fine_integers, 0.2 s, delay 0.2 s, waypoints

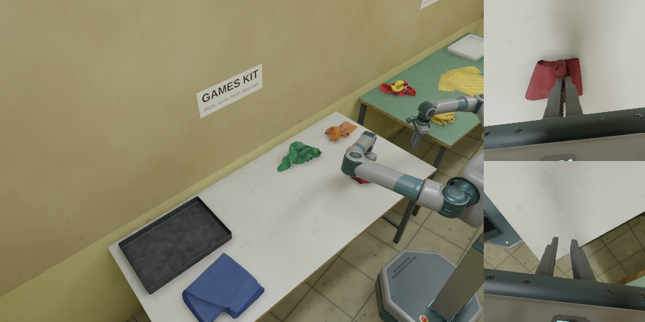R 505 -258 151, 0 0 -100, 77 -63 0, 26. L 618 57 46, -1 1 -100, 100 7 -1, 5. Base. Camera -200 1450 1625, 60 -40 -70, -60 -80 -6
50520,-25813,15110,-28376,-13413,-64,2572,61775,5706,4622,-21349,-22910,28,528,0,0,0

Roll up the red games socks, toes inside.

50525,-25809,15126,-28344,-13613,-91,2573,61813,5693,4677,-21338,-22997,12,4528,9,53,-5
